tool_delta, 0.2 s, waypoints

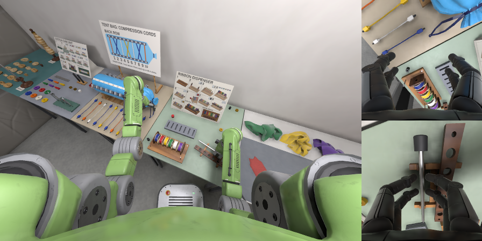R 251 790 255, -1 100 0, -60 -1 -80, 15, tips 18 -16 146, 18 15 145, -18 15 145, -18 -15 145. L -243 651 483, -5 100 7, 80 0 60, 110, tips 18 63 147, 18 -63 147, -18 -62 147, -18 63 147. Base. Head 0 57. Camera 821, 0 84 54, 100 0 0

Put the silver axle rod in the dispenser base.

R500500504501501500504t500499501i500502501m500502501r500498501 L500500501500500500499i500500500m500500500r500500500 B500500500 E499500
